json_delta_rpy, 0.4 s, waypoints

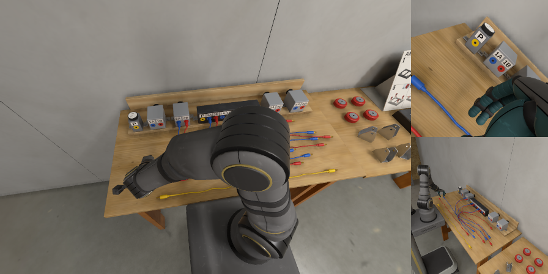R 305 298 952, 3 6 -100, 100 0 3, 22, tips 13 22 104, 20 56 105, 5 57 105. Base. Head -9 55. Camera 11 142 1554, 57 -8 -82, -15 -99 0

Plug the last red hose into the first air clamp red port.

{"arm": {"position": {"x": -0.6, "y": 5.6, "z": -1.1}, "rotation": {"roll": -0.1, "pitch": 0.0, "yaw": 0.0}, "thumb": {"thumb_x": -0.1, "thumb_y": -0.5, "thumb_z": 0.7}, "index": {"index_x": -0.3, "index_y": 0.5, "index_z": 0.6}, "middle": {"middle_x": 0.0, "middle_y": 0.1, "middle_z": 0.0}}, "base": {"forward": -2.3, "left": 79.0, "turn_left": 0.0}, "head": {"pan": 0.1, "tilt": 0.0}}
